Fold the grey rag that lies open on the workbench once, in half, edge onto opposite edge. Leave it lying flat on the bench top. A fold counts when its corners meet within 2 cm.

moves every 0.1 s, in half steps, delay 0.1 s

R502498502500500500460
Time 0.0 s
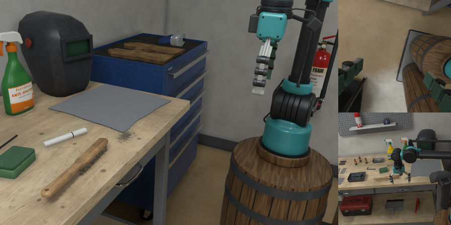C524 R557558422500600500540500592116

R497502513500500500460
R487506534500500500460
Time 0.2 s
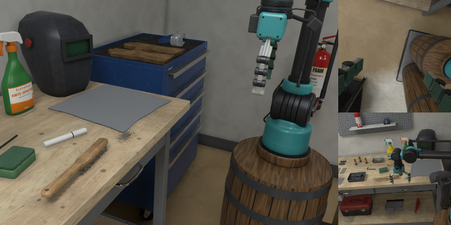C524 R557558422500600500540500592116

R476512560500502500500
R469520584500502500460
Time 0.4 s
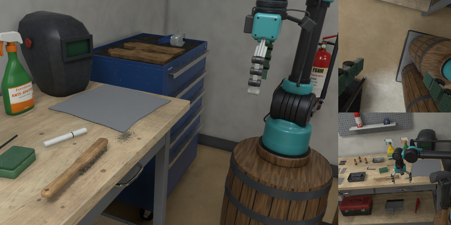C524 R555560427500600500540500592112

R463524596500502500460
R460524599500502502460
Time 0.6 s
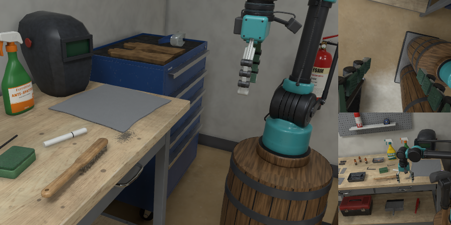C524 R550563439501600499541500591080

R460524599502502502460
R460526601502502502473
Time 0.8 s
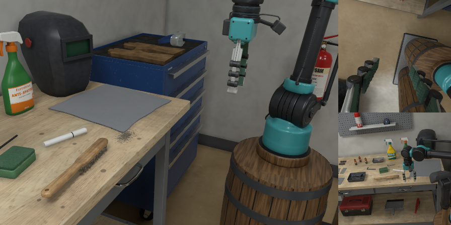C524 R546566450501600499541501591051

R460526601
R460526599
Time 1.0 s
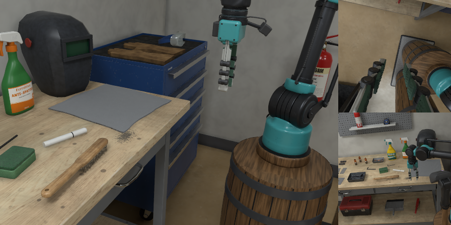C524 R541569461501600499542501591039

R460526599502502502500
R460528599
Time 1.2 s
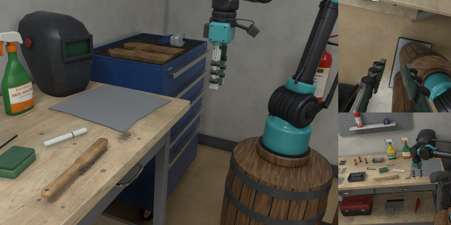C524 R538571469501600499542501591039

R462530598
R460528597502502502500
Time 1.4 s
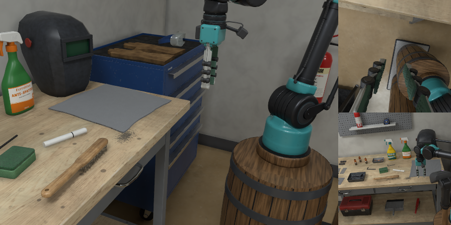C524 R533576482500600498543501590039

R460530597
R460532599504502501500
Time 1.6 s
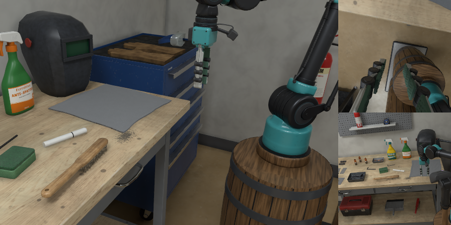C524 R529578490500600498544501590039

R462532598
R460532597
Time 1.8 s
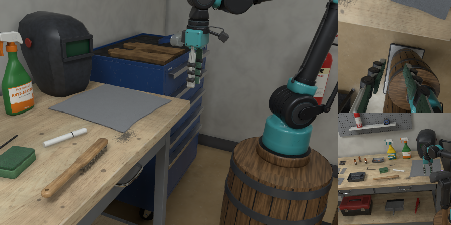C524 R525582500500600499544501590039

R460534597502502502500
R461538596
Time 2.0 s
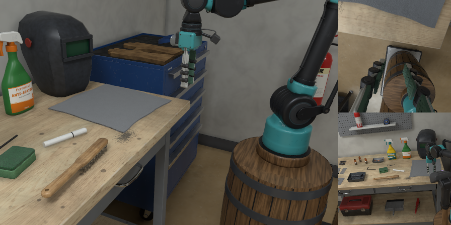C524 R521586511500600499544501590039

R461540594
R459540593504502499500
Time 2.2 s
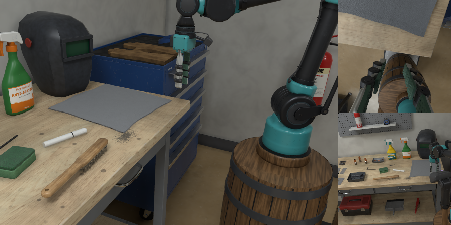C524 R516591523500600499545501589039

R462540588
R468538579502502502500
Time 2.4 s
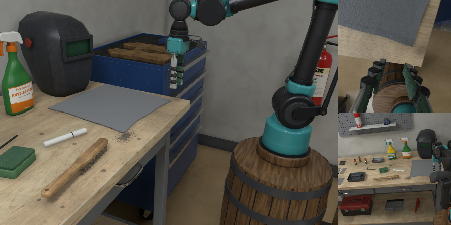C524 R513595531501600499546501589039

R475532563
R481524545
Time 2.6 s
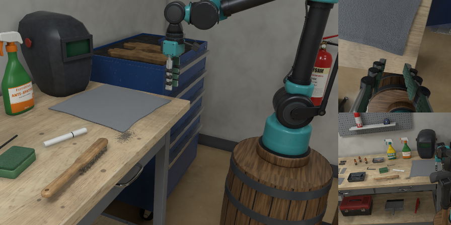C524 R509599539500600499546501589039

R489514525
R496504511502502500500
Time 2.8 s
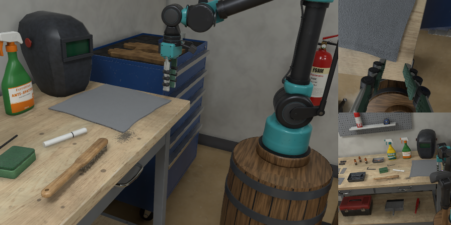C524 R507602543500600499546501589039

hold
hold
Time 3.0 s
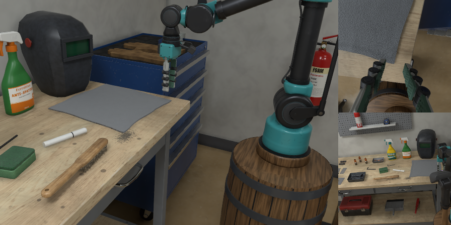C524 R507602544500600500547500588039

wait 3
R502496498
hold
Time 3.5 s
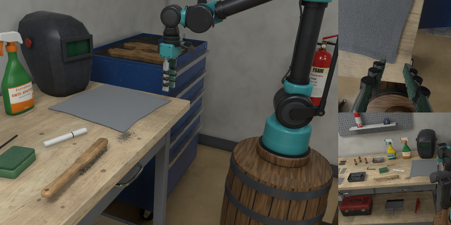C524 R507602544500600500547500588039

hold
R502502498
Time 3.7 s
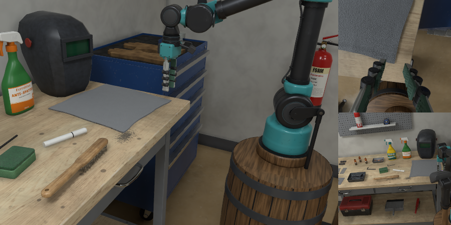C524 R507602544500600500547500588039

R502526498
R503550497
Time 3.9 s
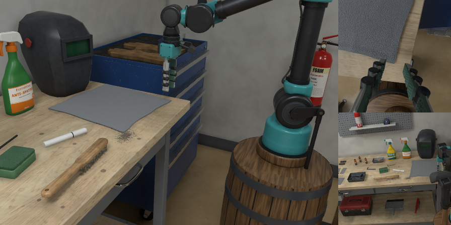C524 R507603543500600500547500588039

R503550497
R502536498
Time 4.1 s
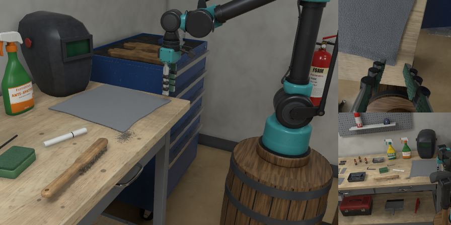C524 R508607543500600500547500588038

R500522500
R500512500
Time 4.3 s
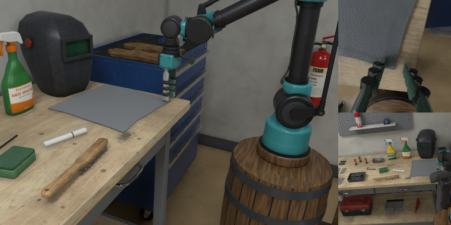C524 R508612543500600500547500588039

R502504500
hold
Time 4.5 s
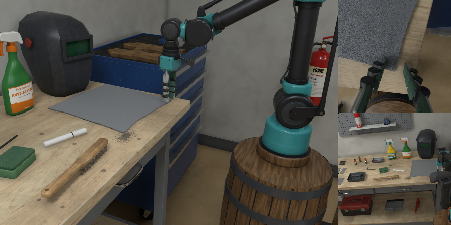C524 R508613543500600499547501588039

hold
R500504498502500500490
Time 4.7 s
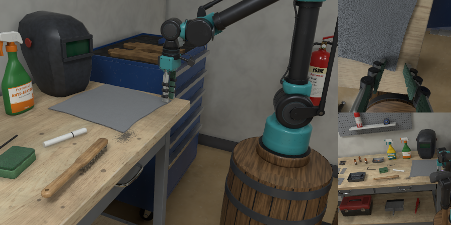C524 R508613543500600499547501588039

R499502496502500500480
R499502494
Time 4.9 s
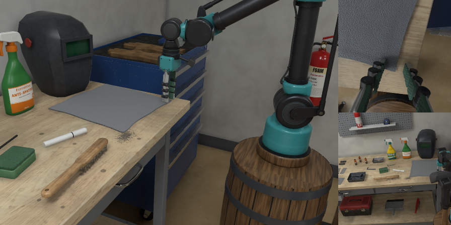C524 R508613543500600499547501588039

R496502493502500500472
R496502491
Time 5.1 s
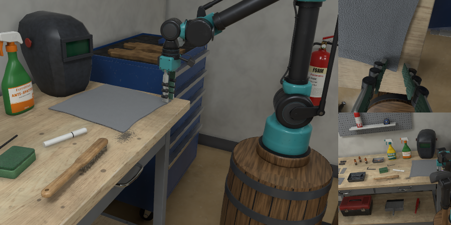C524 R507613542500600499547501588025

R496502491502500500491
R496502491500500500495
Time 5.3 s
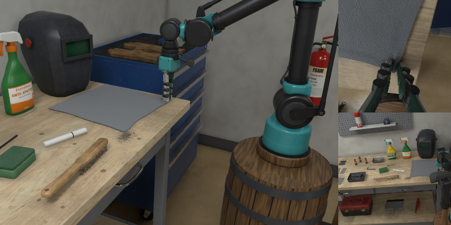C524 R506613541500600500547500588009

R496502491
R498500492
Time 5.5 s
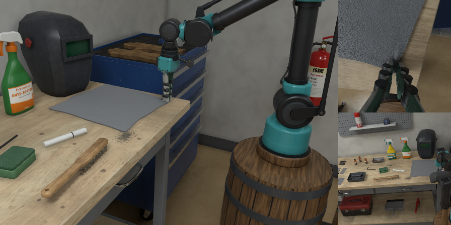C524 R506613540500600500547500588005

R499500494
R501498496
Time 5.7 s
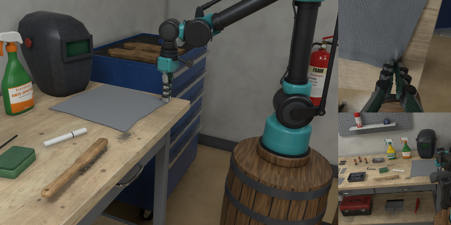C524 R506613540500600500547501588004

R499494496500500500490
R498478492
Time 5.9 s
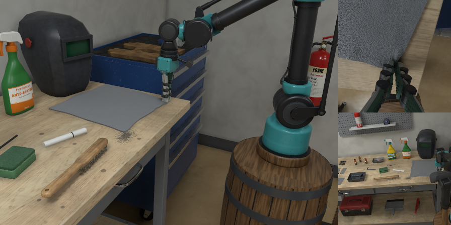C524 R506613539500600500547501588004

R495458485
R488436474
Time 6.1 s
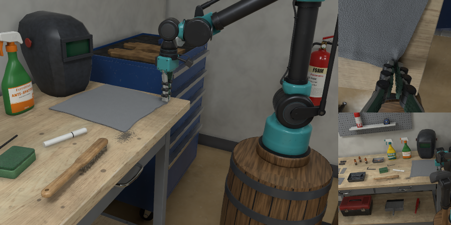C524 R505612538500600500547501588004

R482422463
R477420452
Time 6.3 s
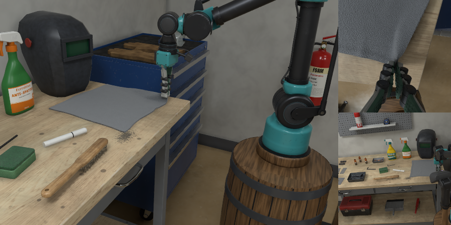C524 R503603535500600500547500588004

R474424444500498500500
R468432437502498498500
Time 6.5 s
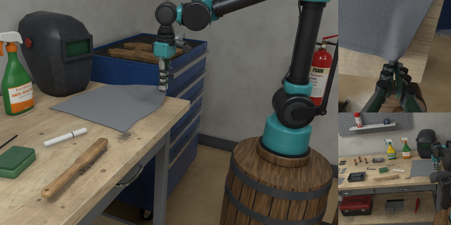C524 R501595530500600500547500588004

R465440432503500497500
R461452424507500496500
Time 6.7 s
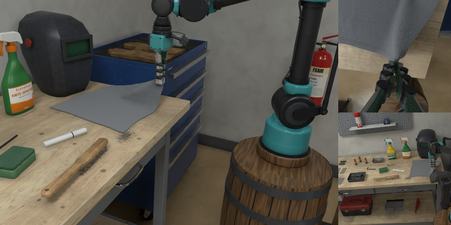C524 R498589524501600501546499589004

R460464419511500496500
R457480413511500494500
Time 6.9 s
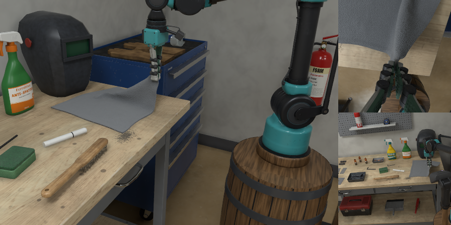C524 R494584517502600504546496588004

R457494413511500494500
R457512415511500494500
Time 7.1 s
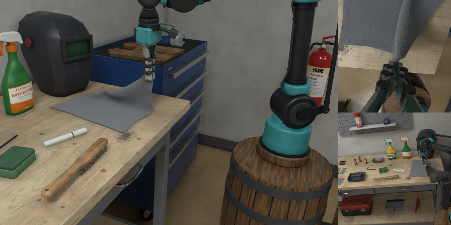C524 R488582505505599509546489588004

R459526417511500496500
R464536430511500496500
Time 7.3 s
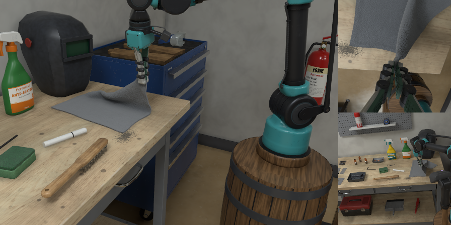C524 R484583498507599513546485588004

R471540443509500494500
R479536460509500494500
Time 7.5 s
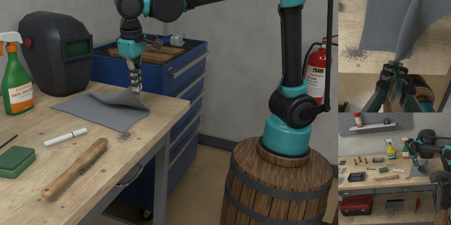C524 R480587490509598518546480587004

R488526472507500496500
R496512489
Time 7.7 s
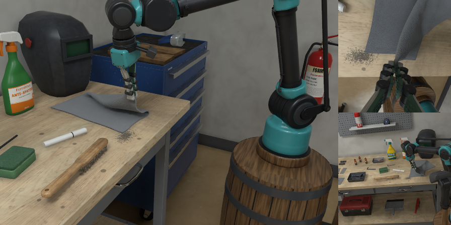C524 R477591485511597521545476586004

hold
R502496502500500500500
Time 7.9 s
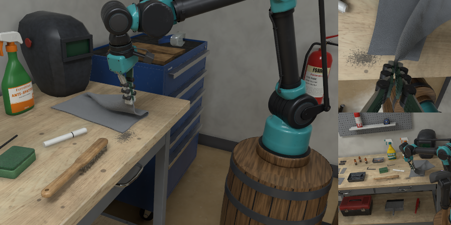C524 R476593483512597523545475586004

hold
R502500500
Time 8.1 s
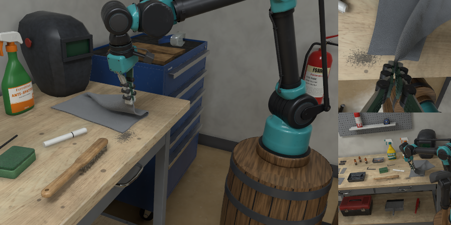C524 R477593483512597523545475586004

R498510492
R492522481
